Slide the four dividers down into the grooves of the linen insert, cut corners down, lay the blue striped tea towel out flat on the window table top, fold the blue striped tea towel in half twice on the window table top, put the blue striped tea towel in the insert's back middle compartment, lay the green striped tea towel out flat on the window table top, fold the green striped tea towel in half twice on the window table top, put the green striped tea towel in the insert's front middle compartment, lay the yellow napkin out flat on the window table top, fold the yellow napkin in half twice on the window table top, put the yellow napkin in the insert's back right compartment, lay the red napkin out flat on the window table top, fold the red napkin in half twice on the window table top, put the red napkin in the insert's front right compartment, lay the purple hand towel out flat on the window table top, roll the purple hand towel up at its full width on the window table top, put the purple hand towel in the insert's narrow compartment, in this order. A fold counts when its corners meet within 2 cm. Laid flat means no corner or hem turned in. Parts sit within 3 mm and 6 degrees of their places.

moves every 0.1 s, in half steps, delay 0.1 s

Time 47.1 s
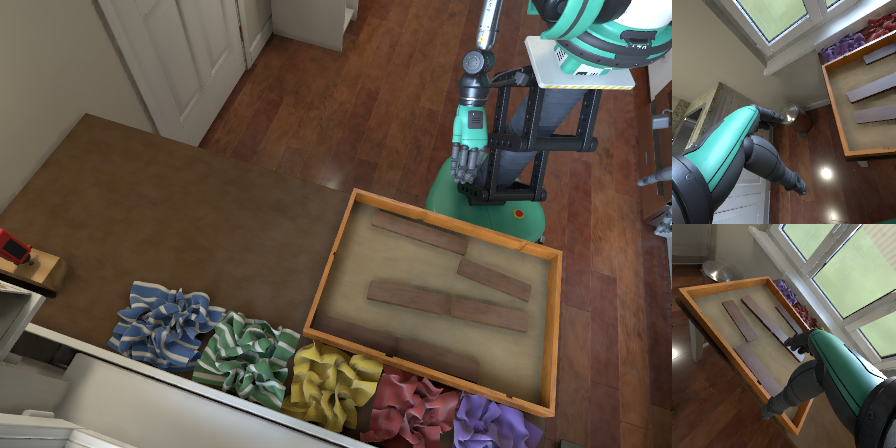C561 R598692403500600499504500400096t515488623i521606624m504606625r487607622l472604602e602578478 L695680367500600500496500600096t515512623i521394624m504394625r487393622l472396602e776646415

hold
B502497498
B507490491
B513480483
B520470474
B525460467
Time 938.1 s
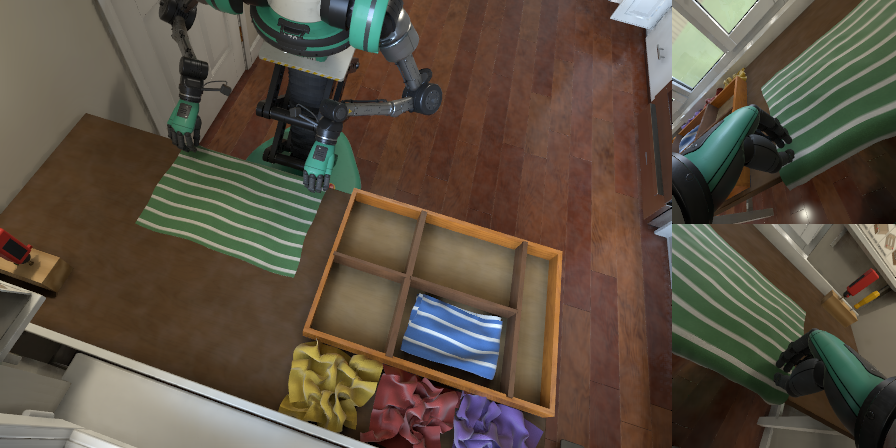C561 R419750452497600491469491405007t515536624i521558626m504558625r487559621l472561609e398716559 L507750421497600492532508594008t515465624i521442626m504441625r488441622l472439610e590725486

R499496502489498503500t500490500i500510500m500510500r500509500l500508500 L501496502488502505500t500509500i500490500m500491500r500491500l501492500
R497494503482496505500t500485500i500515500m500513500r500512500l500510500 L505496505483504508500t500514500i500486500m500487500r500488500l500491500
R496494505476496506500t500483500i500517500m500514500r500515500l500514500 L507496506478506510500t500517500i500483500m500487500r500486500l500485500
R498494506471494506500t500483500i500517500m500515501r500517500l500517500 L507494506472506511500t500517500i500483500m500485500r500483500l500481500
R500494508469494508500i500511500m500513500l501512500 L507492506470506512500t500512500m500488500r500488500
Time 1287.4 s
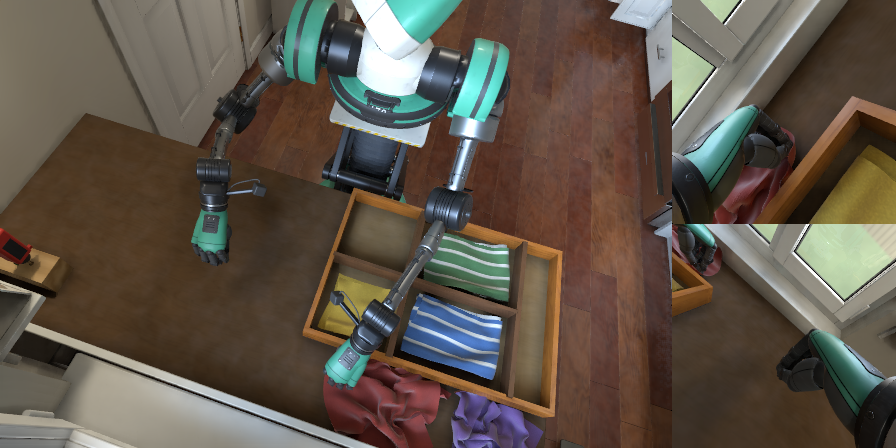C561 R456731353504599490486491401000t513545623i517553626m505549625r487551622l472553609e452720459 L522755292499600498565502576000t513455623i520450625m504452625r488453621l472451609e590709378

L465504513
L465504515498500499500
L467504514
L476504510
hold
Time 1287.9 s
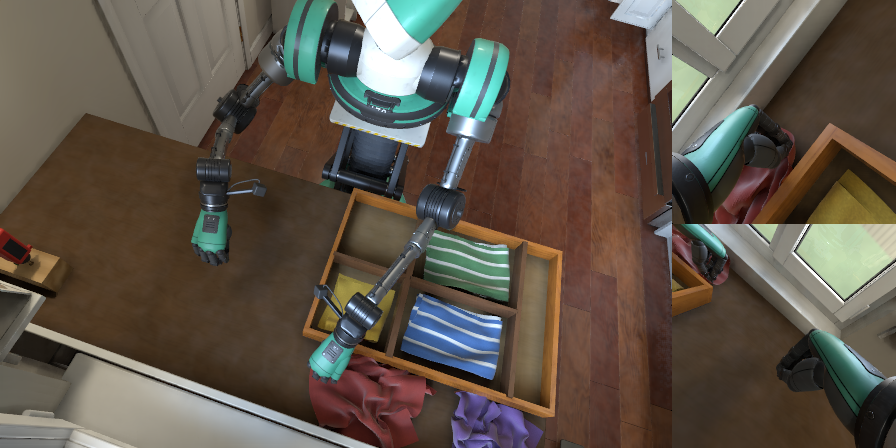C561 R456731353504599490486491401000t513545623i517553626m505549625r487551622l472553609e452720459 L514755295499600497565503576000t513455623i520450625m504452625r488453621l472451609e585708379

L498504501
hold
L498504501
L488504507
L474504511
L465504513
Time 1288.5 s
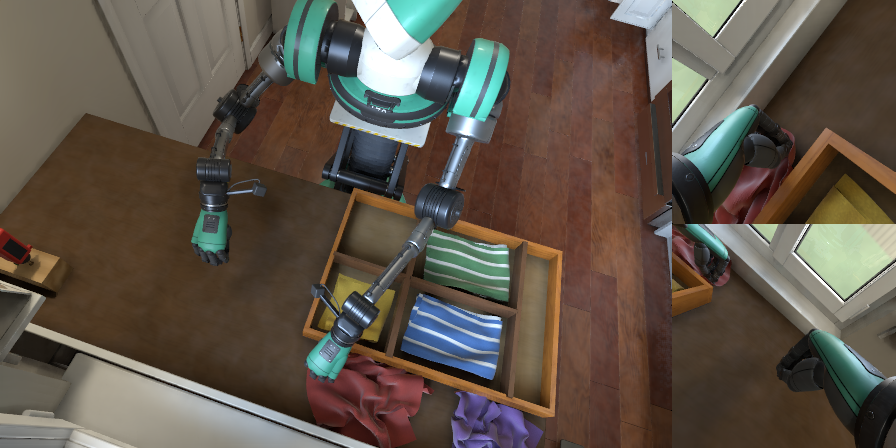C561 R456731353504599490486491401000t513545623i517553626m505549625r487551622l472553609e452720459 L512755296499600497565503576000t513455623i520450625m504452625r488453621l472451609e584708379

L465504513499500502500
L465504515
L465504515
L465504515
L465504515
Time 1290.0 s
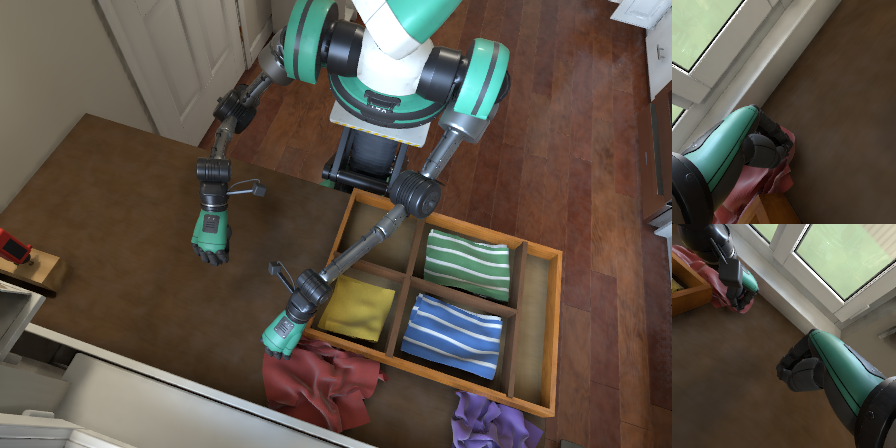C561 R456731353504599490485491401000t513545623i517553626m505549625r487551622l472553609e452720459 L487755309498600497567504574000t513455623i520450625m504452625r488453621l472451609e568702383

L481504532
L482504534501502498500
L482504534501502498500
L482506534
L484506535502502501500
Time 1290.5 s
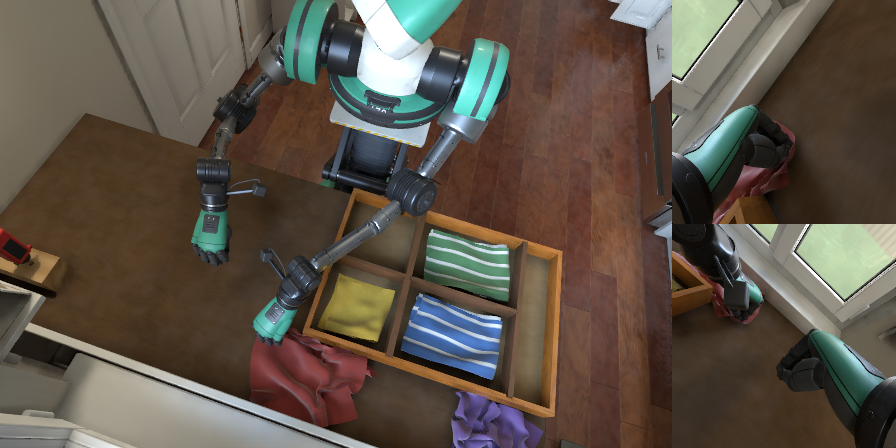C561 R456731353504599490486491401000t513545623i517553626m505549625r487551622l472553609e452720459 L482755317498600497568503573000t513455623i520450625m504451625r488453621l472451609e567705387

L483506537
L484504535501502498500
L484506535
L485506531502502499500
L489504526
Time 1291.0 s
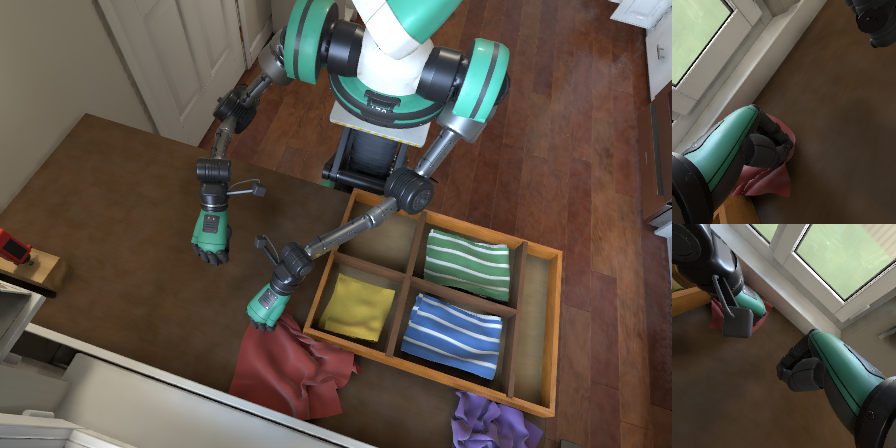C561 R456731353504599490486491401000t513545623i517553626m505549625r487551622l472553609e452720459 L478755325498600497569503572000t513455623i520450625m504451625r488453621l472451609e567709390

L493504519
L494506515
hold
hold
hold
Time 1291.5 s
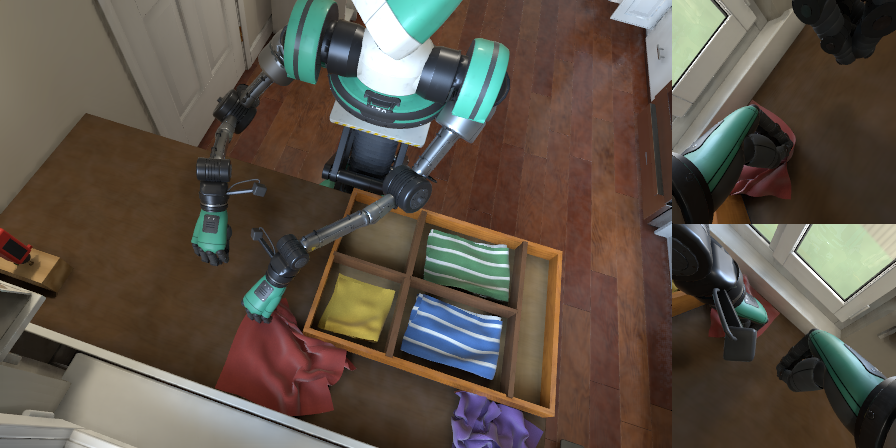C561 R456731353504599490486491401000t513545623i517553626m505549625r487551622l472553609e452720459 L475755329498600498570503572000t513455623i520450625m504451625r488453621l472451609e566710392

L500488500e503494490
L499476502e509490484
L500464500e510486478
L500466500e510486478
L500476500e506490485
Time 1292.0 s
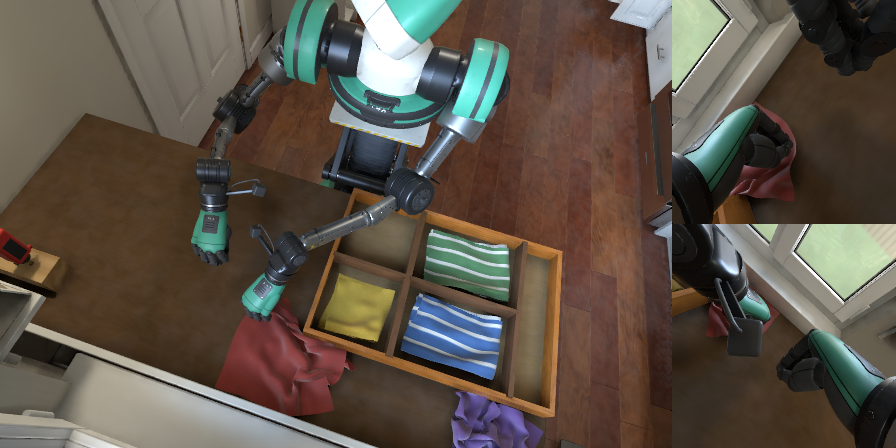C561 R456731353504599490485491401000t513545623i517553626m505549625r487551622l472553609e452720459 L475751330499600498570502572000t513455623i520450626m504451625r488453621l472451609e567708389

hold
Li499515493m500506496r500496500l500496500
hold
L502498501
R502500499 L512492501t503485492i495507496e517504490
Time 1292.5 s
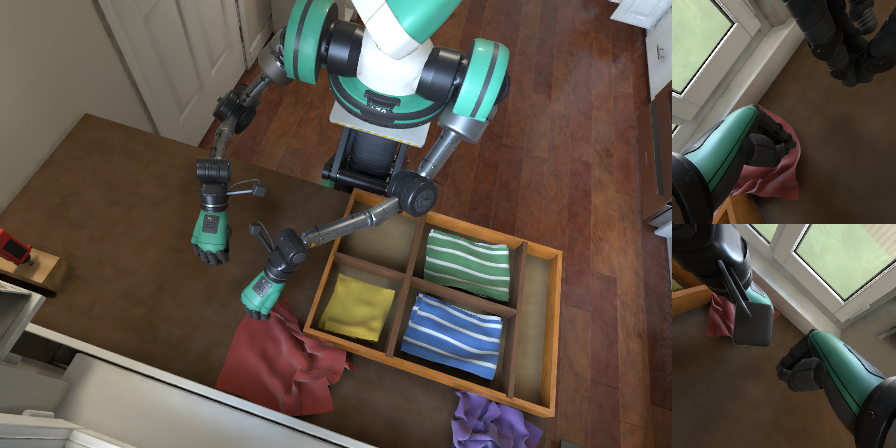C561 R456731353504599490486491401000t513545623i517553626m505549625r487551622l472553609e452720459 L475748330499600498570502572000t515449620i525455623m503452624r488450621l472448609e568707387

R505502495 L526484503500498500500e535508481
R509502492502502501500 L540474507498496501500i495508496e554508472
R509502490 L549468510498494501500e564504466
R510502486501502502500 L560462509499494502500i498511495e570502466
R513504485503502503500 L566458508500494500500t506489494e569506476
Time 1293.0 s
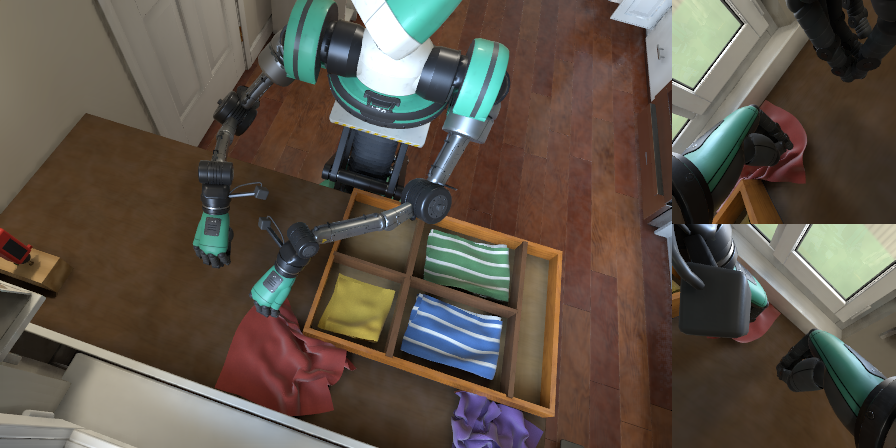C561 R457732352504600491485492402000t513545623i517553626m505549625r487551622l472553609e453720457 L482743331498600496568504573000t512445618i519453624m502451625r488449621l472447609e578708382

R515506483504504501500 L571454508500494500500
R519508485 L574454509499492502500i501512494
R526510482502502501500 L580462510499492502500
R531510480503502503500 L584470511500492500500e565520506
R538512475503504503500 L587478510500492500500e563522512
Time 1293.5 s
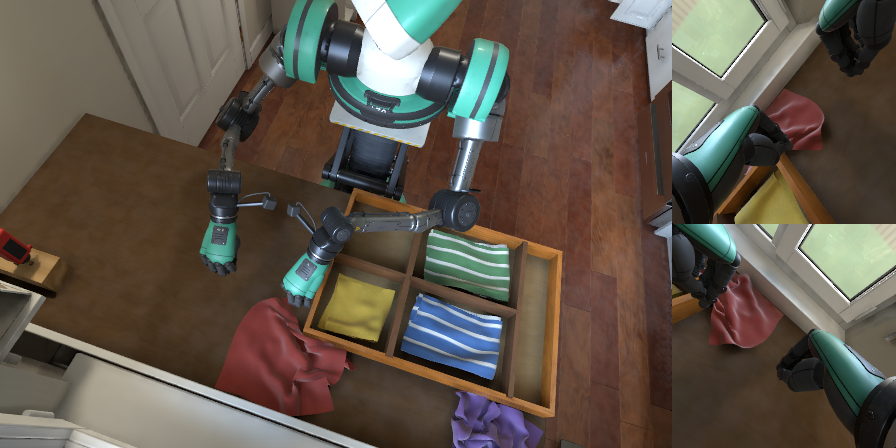C561 R462734348502600493483494402000t513545623i517553626m505549625r487551622l472553609e455721452 L501732333496600495563506578000t512445618i519453624m502451625r488449621l472447609e596712378

R545516473 L587484510500490500500e567518513
R547518472502502501500 L588488511500490500500
R548518470504502501500 L588488512500492500500
R550516471504504501500 L588490512500492500500
R550516471 L587488510500492500500
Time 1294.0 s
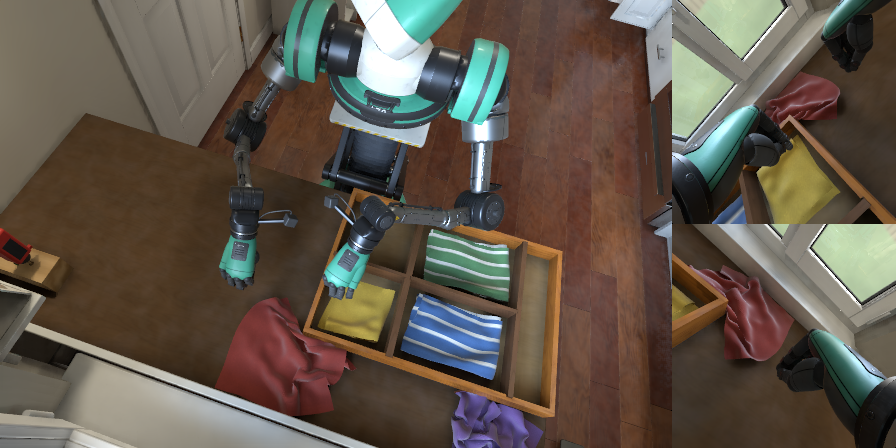C561 R473738340501600497480497402000t513545623i517553626m505549625r487551622l472553609e461722443 L523728336496600493557508582000t512445618i519453624m502451625r488449621l472447609e614716382

R550516471501502502500 L587488510500492500500
R549516472501502502500 L584488511500490500500
R542512477502504501500 L576490511500492500500
R533512480 L564492510501494498500
R525508486 L548496507501496498500
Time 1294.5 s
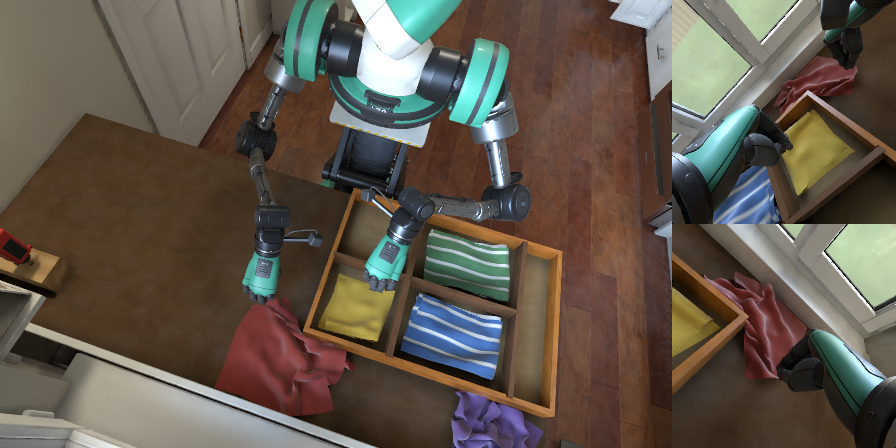C561 R485742333500600499478499403000t513545623i517553626m505549625r487551622l472553609e469723435 L544725339495600492550509586000t512445618i519453624m502451625r488449621l472447609e633715388

R517504490500500500500 L532498505500496500500
R509502496 L516498502
hold
hold
hold
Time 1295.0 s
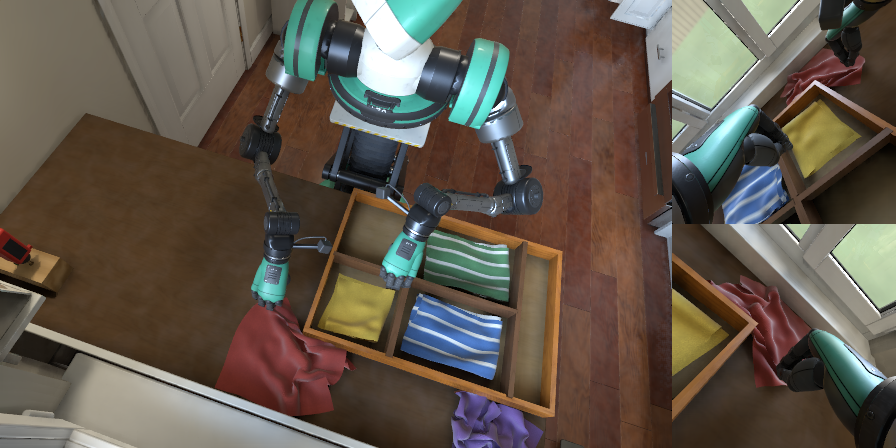C561 R489744331500600499477499403000t513545623i517553626m505549625r487551622l472553609e472722433 L552725340496600492548509587000t512445618i519453624m502451625r488449621l472447609e639714391

R500508500
R502516501
R503528503
R503534503
R505536504
R505534504
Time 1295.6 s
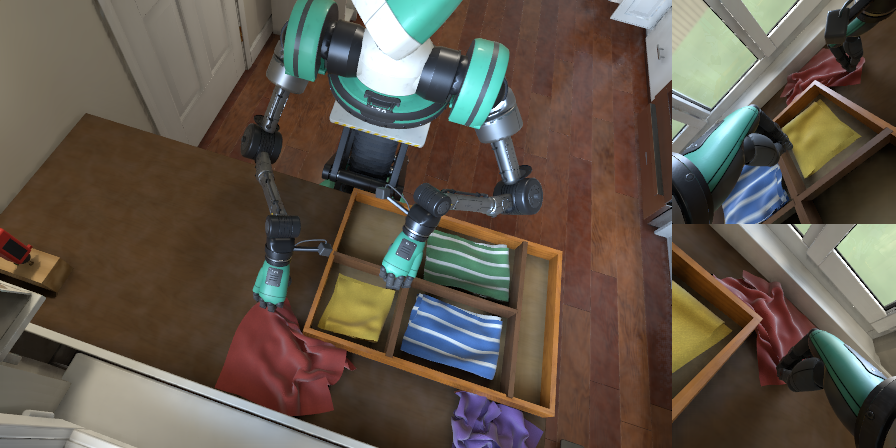C561 R489749331500600499477499403000t513545623i517553626m505549625r487551622l472553609e472724434 L552725340496600492548509587000t512445618i519453624m502451625r488449621l472447609e639714391

R506526502i502481492m500492496r500496500l500497500
R504518501l500496500
Ri501481492
hold
R500500500
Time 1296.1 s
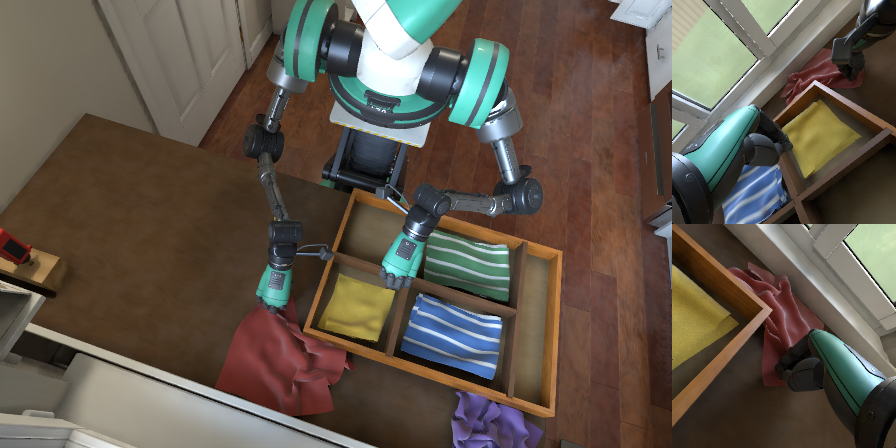C561 R491755332500600499477499403000t514546623i520551626m504549625r487547622l472550609e473725436 L552725340496600492548509587000t512445618i519453624m502451625r488449621l472447609e639714391

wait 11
R500500500
R500502500
R500504500
hold
R500504500
R499504502
R498504508502500501500
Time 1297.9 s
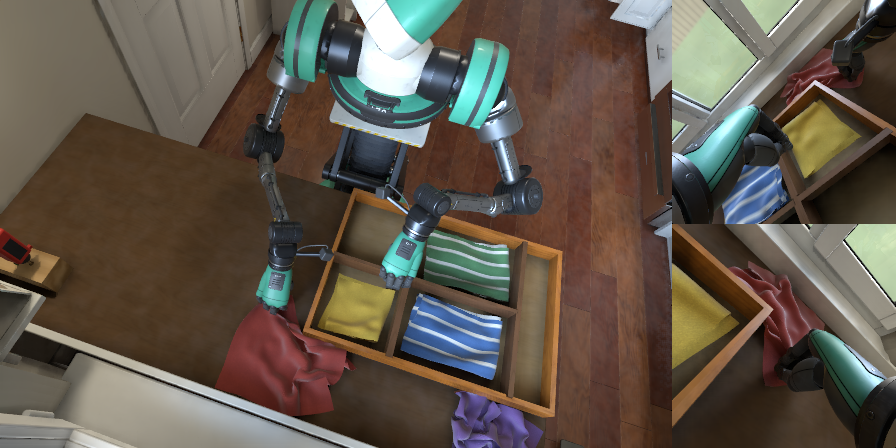C561 R491756331500600499477499403000t514546623i521550626m504548625r487547622l472549609e474725436 L552725340496600492548509587000t512445618i519453624m502451625r488449621l472447609e639714391

R496504513
R494504521
R492504527
R491504533
R488506536
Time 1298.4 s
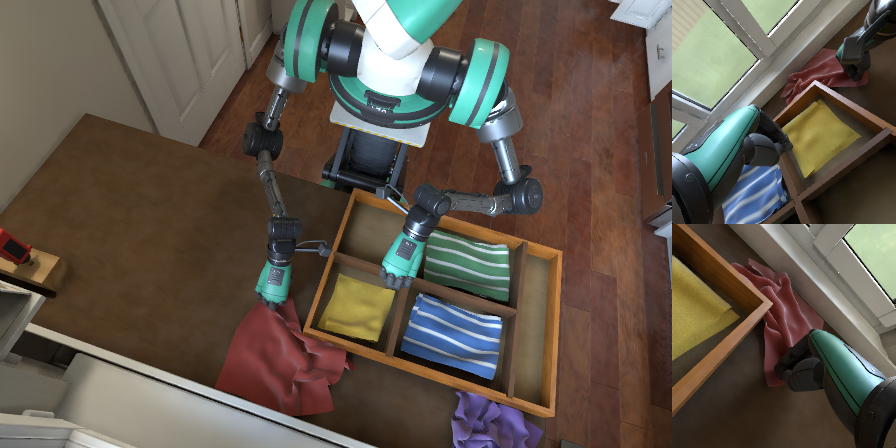C561 R490756335500600499477499403000t514546623i521551626m504548625r487547622l472549609e472726439 L552725340496600492548509587000t512445618i519453624m502451625r488449621l472447609e639714391

R485504537
R483504539
R481504538
R478504535
R472504532
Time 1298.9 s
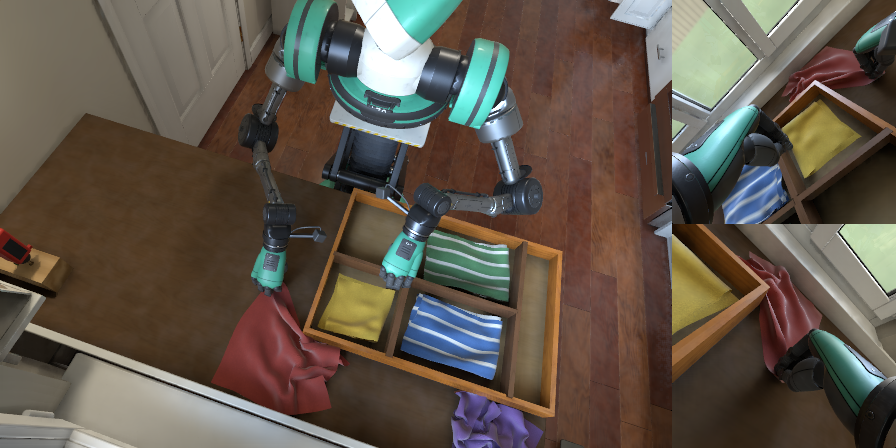C561 R486756344500600499477499403000t514546623i521551626m504548625r487547622l472549609e468728448 L552725340496600492548509587000t512445618i519453624m502451625r488449621l472447609e639714391

R469504529
R464504523
R463504521
R462504518
R464504519
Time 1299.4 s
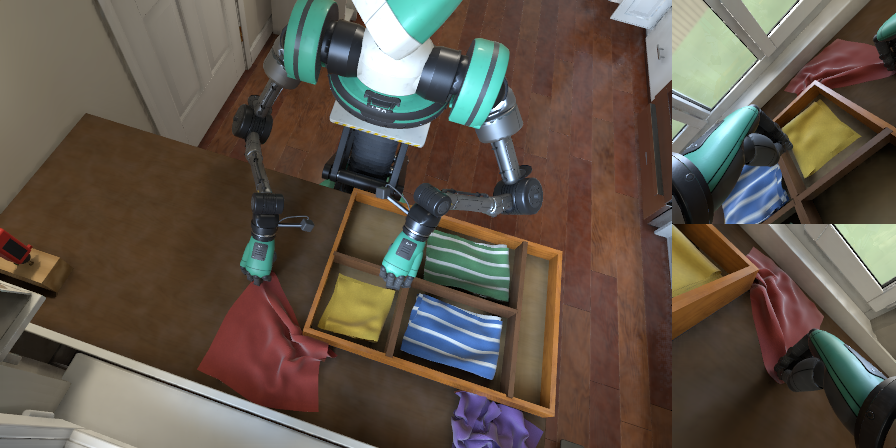C561 R478756351500600499477499403000t514546623i521550626m504548625r487547622l472549609e463727455 L552725340496600492548509587000t512445618i519453624m502451625r488449621l472447609e639714391

R462504518
R462504518
R462504518
R462502518
R462502518
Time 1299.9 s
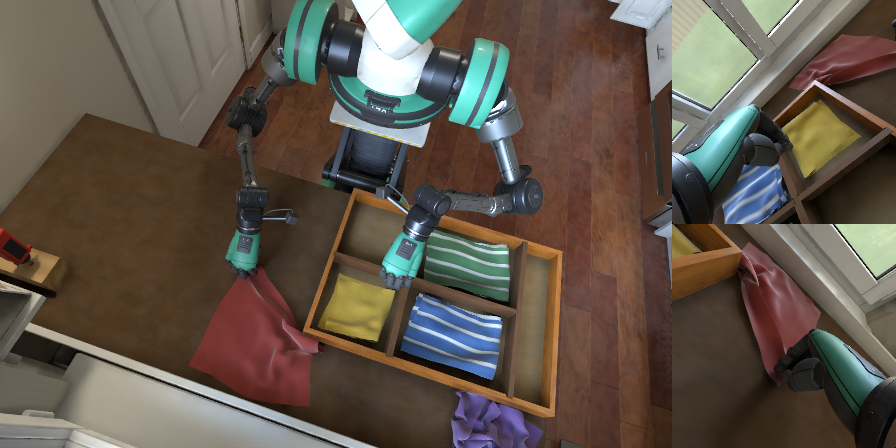C561 R469756355500600499477499403000t514546623i521550626m504548625r487547622l472549609e459725461 L552725340496600492548509587000t512445618i519453624m502451625r488449621l472447609e639714391

R462504518
R464504519
R464502519
R463502521
R465504519
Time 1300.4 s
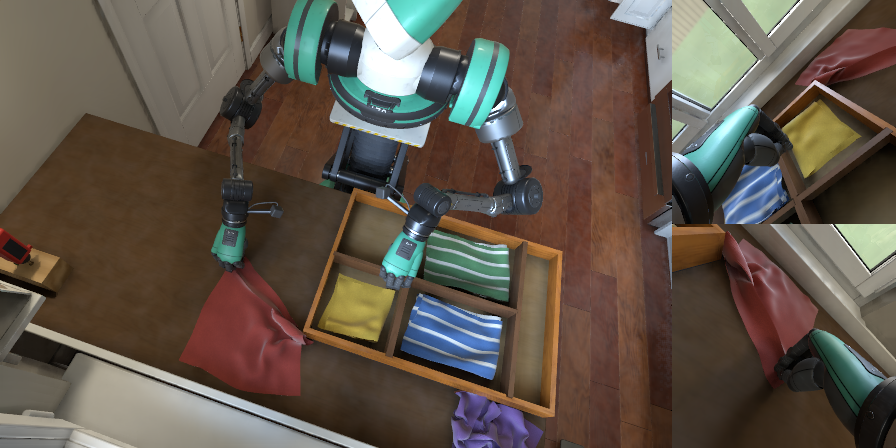C561 R460755359500600500477499403000t514546623i521550626m504548625r487547622l472549609e455723466 L552725340496600492548509587000t512445618i519453624m502451625r488449621l472447609e639714391

R477504514
hold
hold
hold
hold
hold
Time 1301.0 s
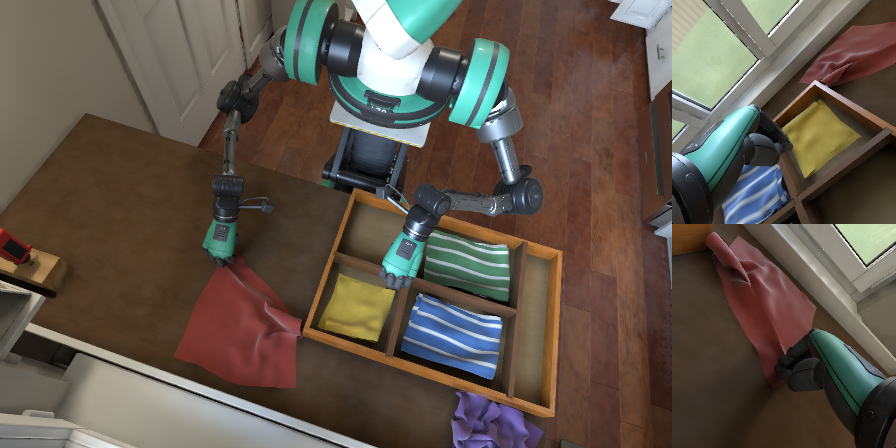C561 R455756362500600499477499403000t514546623i521550626m504548625r487547622l472549609e453722470 L552725340496600492548509587000t512445618i519453624m502451625r488449621l472447609e639714391

hold
R495504503
R484504512
R471504521
R468502526
R468504526
R468502524
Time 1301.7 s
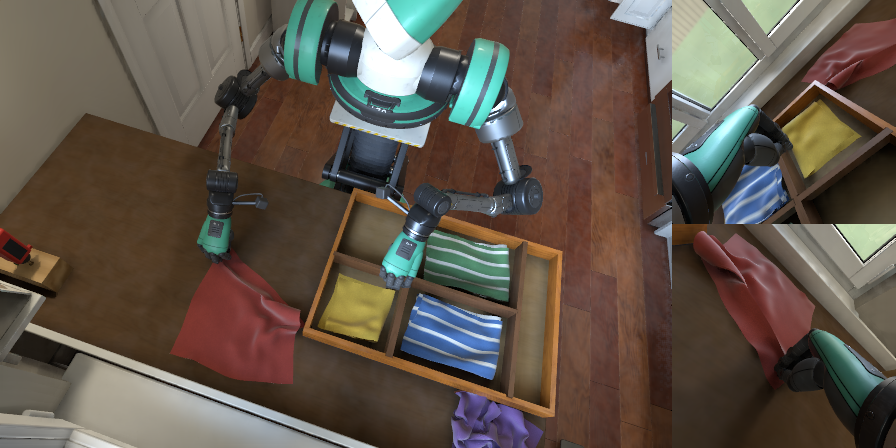C561 R451756365500600500477499403000t514546623i521550626m504548625r487547622l472549609e451720473 L552725340496600492548509587000t512445618i519453624m502451625r488449621l472447609e639714391

R468502524
R468504526
R468502526
R468502526
R468504524
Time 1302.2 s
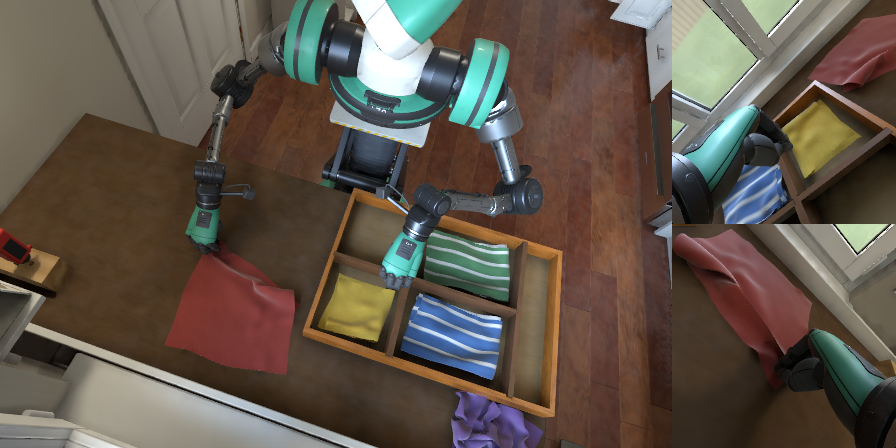C561 R443755372500600500477499403000t514546623i521550626m504548625r487547622l472549609e449716480 L552725340496600492548509587000t512445618i519453624m502451625r488449621l472447609e639714391

R468502526
R470502527
R471504529
R473504530
R474502532
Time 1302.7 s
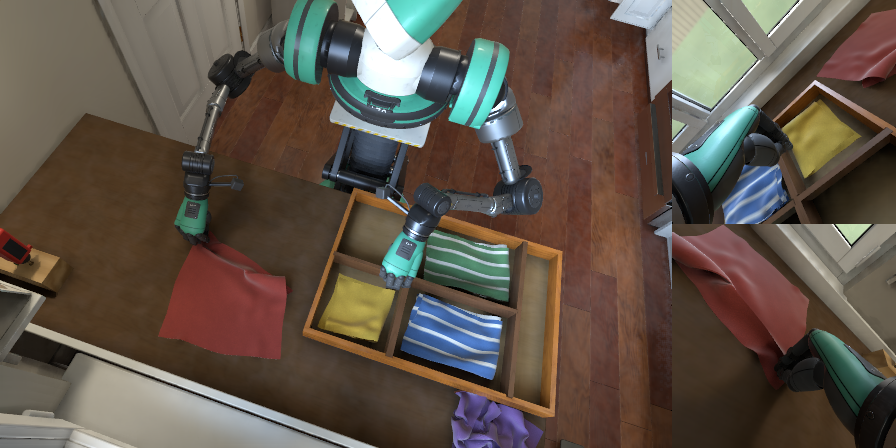C561 R435756378500600499477499403000t514546623i521550626m504548625r487547622l472549609e447713486 L552725340496600492548509587000t512445618i519453624m502451625r488449621l472447609e639714391

R476502533
R478504533
R479504536
R481502536
R481502536
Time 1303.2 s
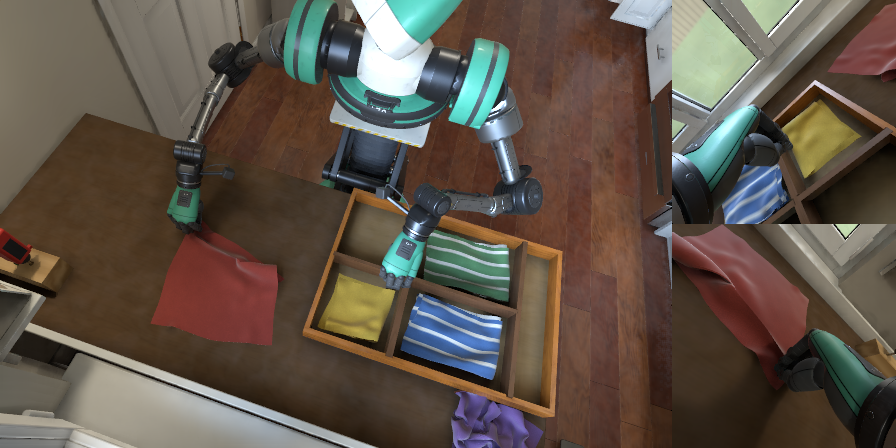C561 R429756387499600499477499403000t514546623i521550626m504548625r487547622l472549609e447709494 L552725340496600492548509587000t512445618i519453624m502451625r488449621l472447609e639714391

R481504536
R481504536
R481502536
R481504536
R479504536
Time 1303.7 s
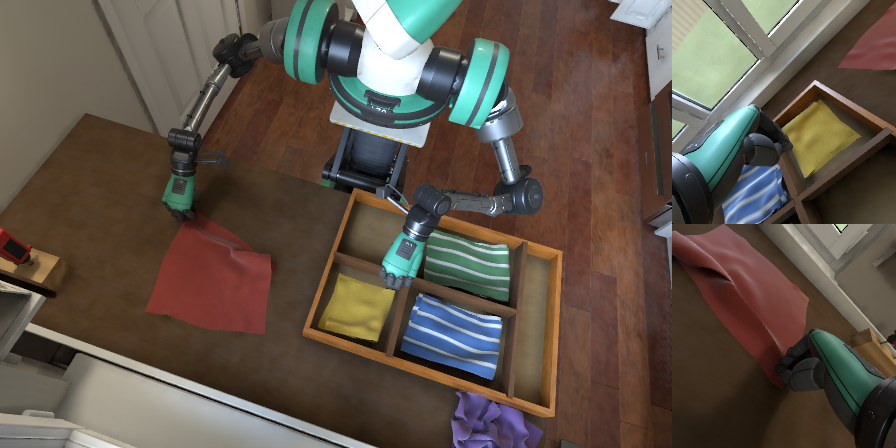C561 R424755397499600499477499403000t514546623i521550626m504548625r487547622l472549609e450707503 L552725340496600492548509587000t512445618i519453624m502451625r488449621l472447609e639714391

R482504534
R483504531
R487504525
R491504518
R494504513
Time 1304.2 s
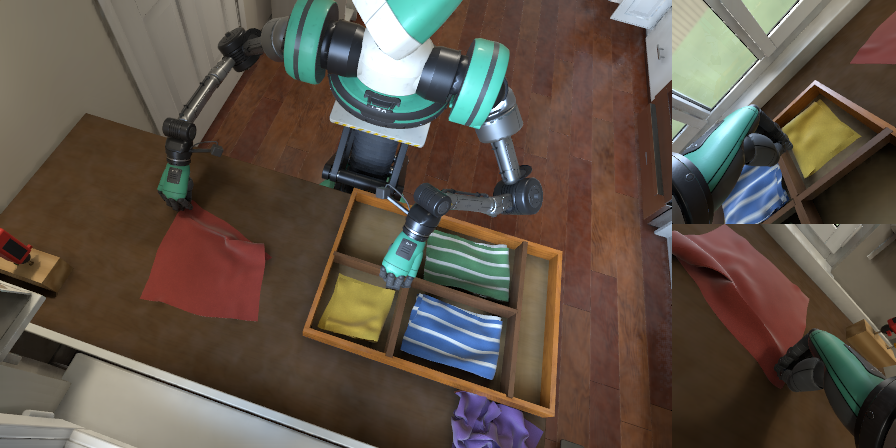C561 R420756403499600499477499403000t514546623i521550626m504548625r487547622l472549609e453707507 L552725340496600492548509587000t512445618i519453624m502451625r488449621l472447609e639714391

R496504507
hold
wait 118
R500504500
R501504498 B499499500
R503504497 B499498500
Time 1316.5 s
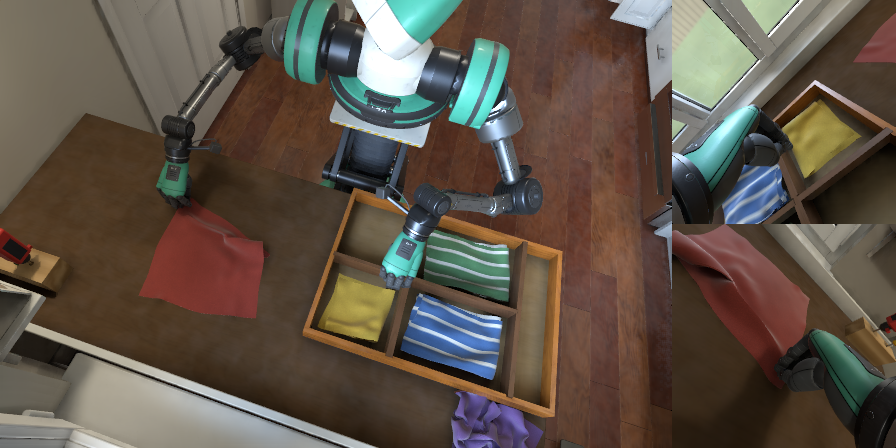C561 R420756405500600500477499403000t514546623i521550626m504548625r487547622l472549609e453706507 L552725340496600492548509587000t512445618i519453624m502451625r488449621l472447609e639714391

R503504497 B499497500
R505504495 B498497500
R506504493 B497496500
R508504494 B497496500
R509504492 B497495500
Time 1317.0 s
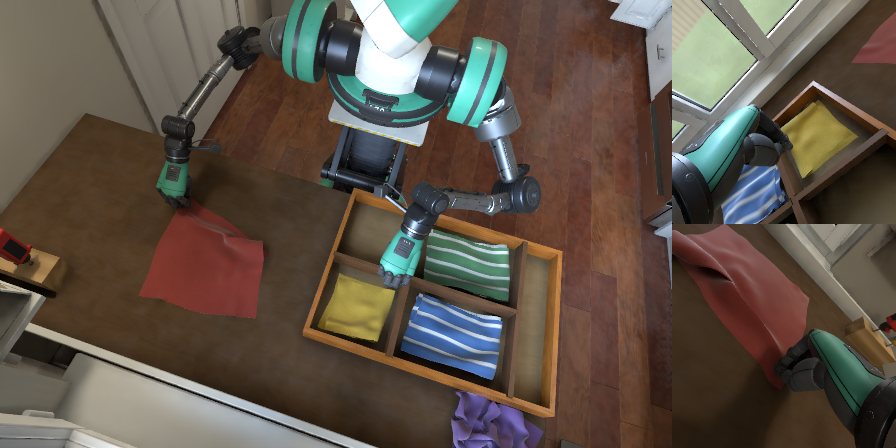C561 R419756405499600500477500403000t513546623i521550626m504548625r487547622l472549609e452707508 L551725341496600492548509587000t512445618i519453624m502451625r488449621l472447609e638714393

R509504490 B497494500
R512504489 B497493500
R512504489 B496493500
R512504487 B495492500
R512502487 B495491500
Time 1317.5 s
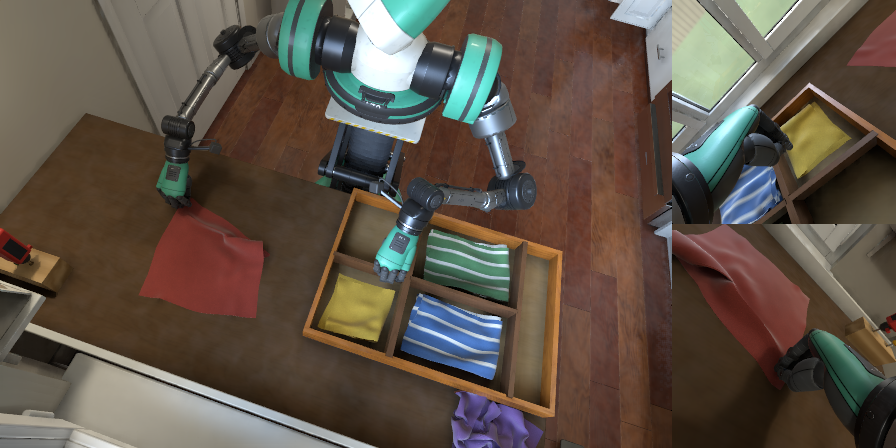C561 R419756405499600500477500403000t513546623i521550625m504548625r487547622l472549609e449707509 L548725344496600492548509587000t512445618i519453624m502451625r488449621l472447609e636714395

R515504485 B495491500
R515504483 B495491500
R516502482 B494490500
R518504482 B494489500
R518504482 B493489500
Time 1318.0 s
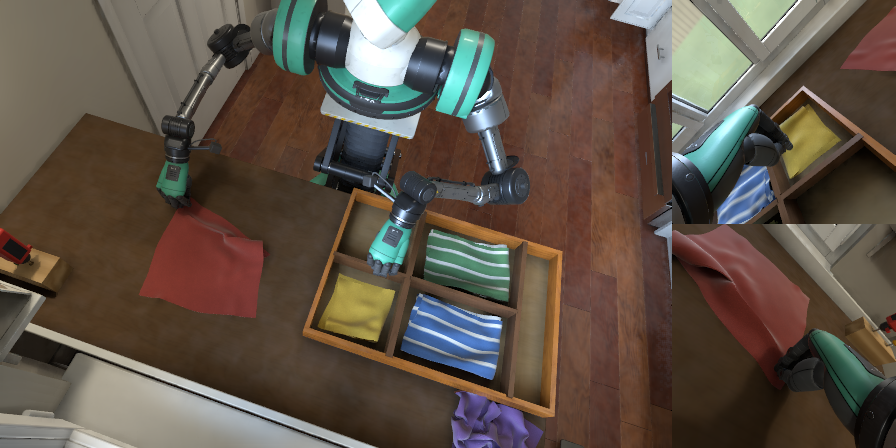C561 R419756405499600500477500403000t513546623i521550625m504548625r487547622l472549609e444708511 L545725348496600492548509587000t512445618i519453624m502451625r488449621l472447609e632714399

R518504480 B493488500
R519504478 B493488500
R519504478 B493487500
R521504479 B493487500
R521504479 B492486500
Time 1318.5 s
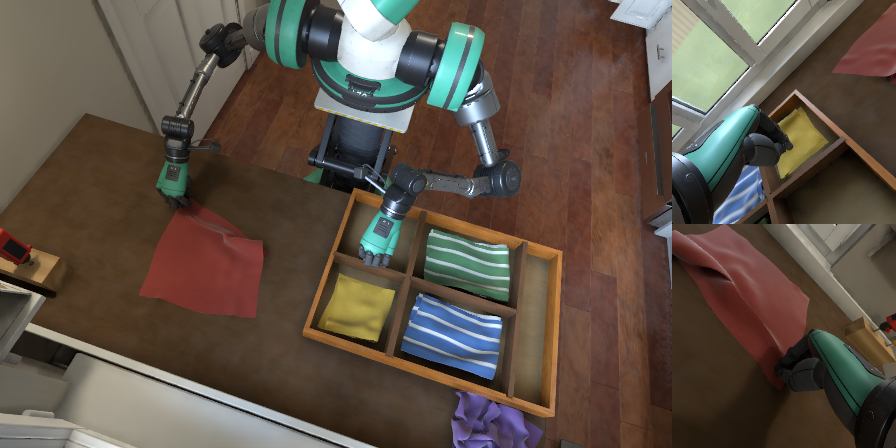C561 R419756405499600500477500403000t513546623i521550625m504549625r487547622l472549609e438709512 L540725353496600492548509587000t512445618i519453624m502451625r488449621l472447609e627714404

R521504477 B492486500
R521504477 B492486500
R521504477 B492486500
R524504476 B491485500
R524504476 B491485500
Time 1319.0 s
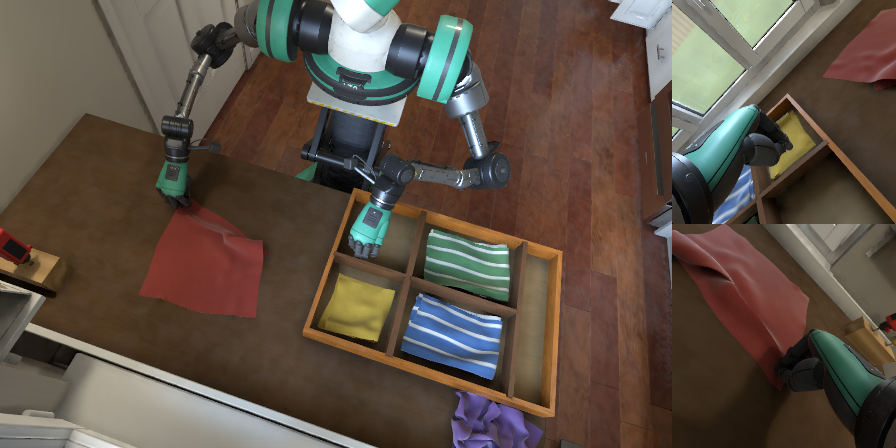C561 R419756405499600500477500403000t513546622i521550625m504549625r487547622l472549609e431711513 L534725359496600492548509587000t512445618i519453624m502451625r488449621l472447609e622714411

R524504476 B491485500
R524504474 B492485500
R524504474 B491484500
R524504474 B491484500
R524504474 B491484500
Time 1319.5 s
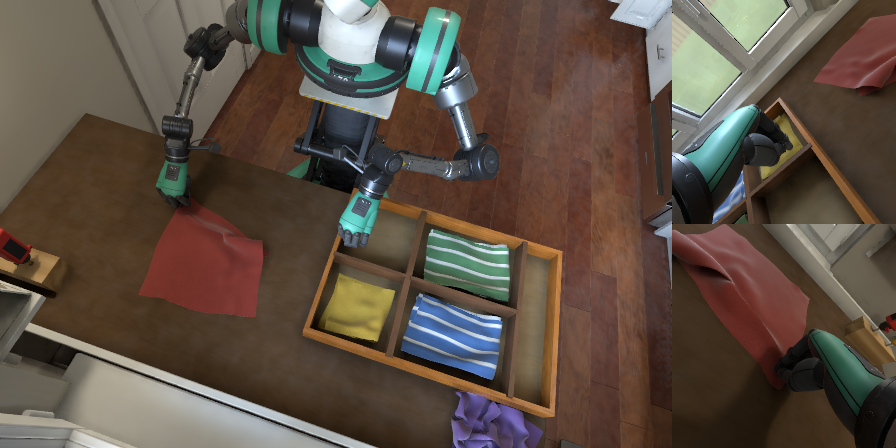C561 R419756405499600500477500403000t513546622i521550625m504549625r487547622l472549609e424715514 L528725367496600492548509587000t512445618i519453624m502451625r488449621l472447609e614714419

R524504474 B491484500
R525504472 B491484500
R524504474 B491484500
R524504474 B491484500
R524504474 B491484500
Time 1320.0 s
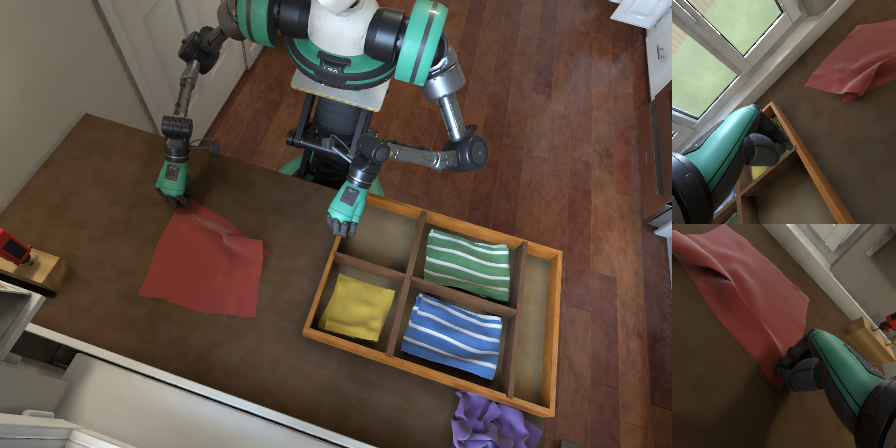C561 R419756405500600500477500403000t513546622i521550625m504549625r487547622l472549609e420718513 L522725373496600492548509587000t512445618i519453624m502451625r488449621l472447609e609714424

R524504474 B491484500
R524504474 B491484500
R524504474 B491485500
R524504474 B491485500
R524504474 B491485500
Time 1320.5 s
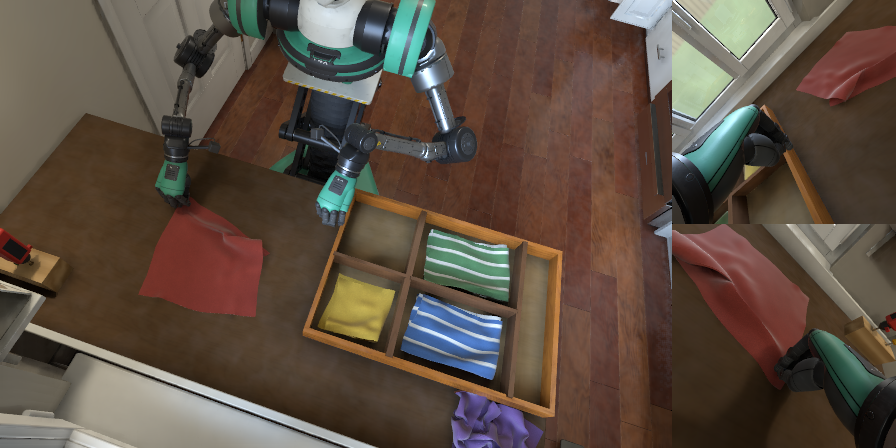C561 R419756406500600500477500403000t513546622i521550625m504549625r487547622l472549609e416721513 L515725380496600492548509587000t512445618i519453624m502451625r488449621l472447609e603714431

R524504474 B491485500
R524504476 B491485500
R524502476 B492485500
R523504477 B492486500
R521504477 B492487500
